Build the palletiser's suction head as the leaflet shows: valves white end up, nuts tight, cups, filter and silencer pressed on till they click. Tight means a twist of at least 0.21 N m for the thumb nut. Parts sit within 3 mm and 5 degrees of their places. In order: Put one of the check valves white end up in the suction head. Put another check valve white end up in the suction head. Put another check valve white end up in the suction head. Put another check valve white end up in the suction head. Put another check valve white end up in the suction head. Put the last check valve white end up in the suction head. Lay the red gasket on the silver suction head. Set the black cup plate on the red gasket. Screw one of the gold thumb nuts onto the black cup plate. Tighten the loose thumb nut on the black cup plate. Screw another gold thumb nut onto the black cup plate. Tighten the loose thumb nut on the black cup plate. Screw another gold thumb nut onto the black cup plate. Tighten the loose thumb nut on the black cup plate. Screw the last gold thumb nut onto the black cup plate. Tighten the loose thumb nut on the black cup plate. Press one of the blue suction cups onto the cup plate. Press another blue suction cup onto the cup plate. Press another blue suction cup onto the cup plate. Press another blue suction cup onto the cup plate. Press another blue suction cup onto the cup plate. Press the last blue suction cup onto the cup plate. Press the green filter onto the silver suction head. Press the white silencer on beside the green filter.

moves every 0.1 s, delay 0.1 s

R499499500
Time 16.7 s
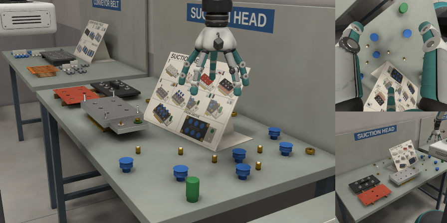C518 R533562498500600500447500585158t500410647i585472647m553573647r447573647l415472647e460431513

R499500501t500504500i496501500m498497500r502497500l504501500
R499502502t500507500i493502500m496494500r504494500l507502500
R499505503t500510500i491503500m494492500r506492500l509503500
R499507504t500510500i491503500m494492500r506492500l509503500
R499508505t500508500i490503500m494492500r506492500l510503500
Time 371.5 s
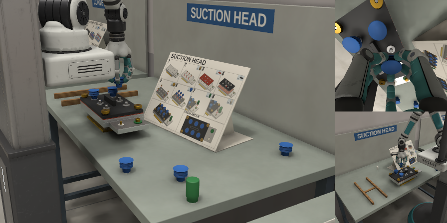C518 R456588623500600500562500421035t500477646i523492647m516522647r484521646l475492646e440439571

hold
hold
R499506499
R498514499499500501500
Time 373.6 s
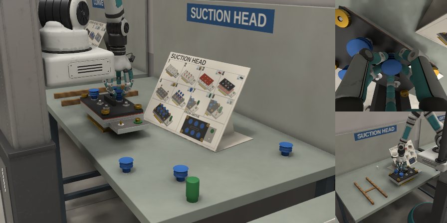C518 R456602623499600499511500401037t500476647i524492647m516523647r483522647l475492646e444446583

R500503499t499512494i483505491l514505493
R500504499t499513494i482505491m490485492r512485491l515505493
R500505499t499514493i480506489m488484490r513483490l517506491
R500507499t499516492i478506488m487482489r514481488l519507490
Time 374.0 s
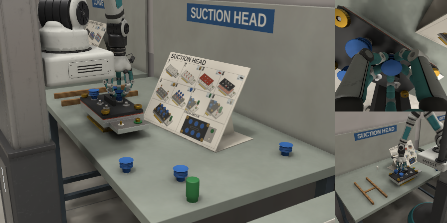C518 R456602623499600499511500401035t500477646i523492646m515522646r483521646l476492646e445446583

R500508499t499517492m487481489r515481488l520507490
R500509499t500516492i478507488l520507489
R500509498m487481489
hold
hold
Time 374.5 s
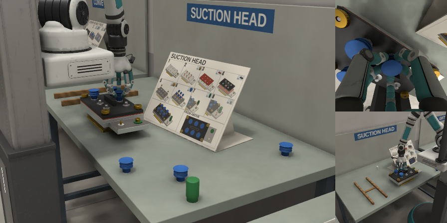C518 R456603623499600500511500401035t500477646i523493646m515522646r483521646l476492645e445447584

R500504498
R500500498
R500498498
R500497498
Rt500511495i484505492m490486493r511487493l514505493
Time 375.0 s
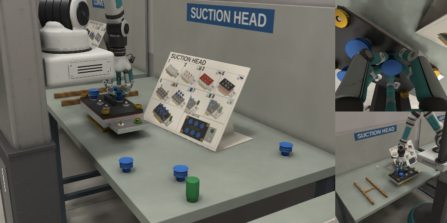C518 R456602623499600499511499401035t500477646i523492646m515522646r483521646l476492646e444447583

Rt500513494i482506491m489485491r513485491l516505492
R500497499t500515493i480507489m488483490r514483490l518506490
Rt500517491i477508487m486481488r515481488l521507488
Rt500513494i483506491m490485492r512486492l516505492
Rt500504499i494502498m496495498r504495498l505502498
R500496499t500499500i501500500m501500500r500501500l499500500
Rm500501500
Rt500499499i501500499m500500499r500500499l500500499
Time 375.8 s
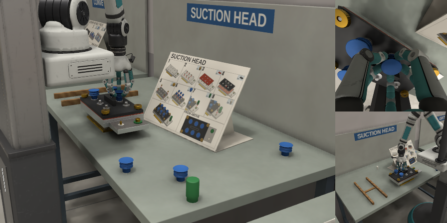C518 R456602623499600499511500401039t500475647i524492647m516523647r482523647l474491647e444446583

Rm500500499r500500499l500500499
Rt500497499i503499499m502502499r499502499l498499499
Rt500493500i507498500m504505500r497505500l493498500
Rt500492500m504506500r497506500l493498500
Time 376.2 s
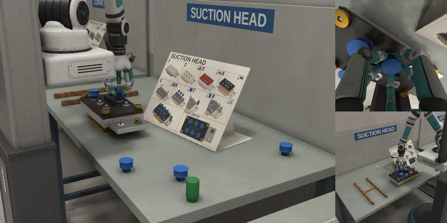C518 R456601623499600499511500401043t500473646i526491646m518525646r481524646l473491646e444446583

Rm502503500r498504500
R499498498r500501500l499500500
R499488498t500498500i503499500m501501500r500501500l498499500
R501477497
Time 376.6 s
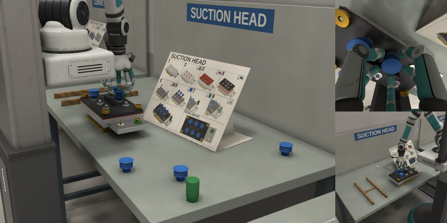C518 R456599623499600499511499401054t500466646i532490647m521529646r479529647l467489646e444445581

R509473490m501500500
R518476481
R531484469
R541491459
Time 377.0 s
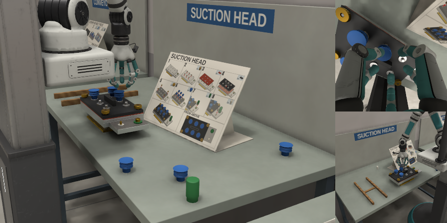C518 R462590617499600500511500401056t500465646i534489647m522529646r479529647l466489646e443440572

R545497455
R546501454
R547503455
R548503455
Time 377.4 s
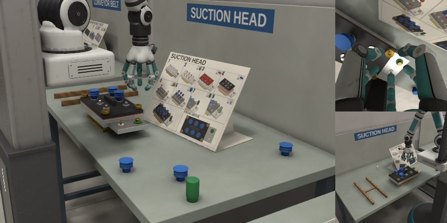C518 R481589597498600500511500401056t500465646i534489647m522529646r479529647l465488646e450437561

R548503455499500498500
R549502455
R548501456
R548501455500500499500
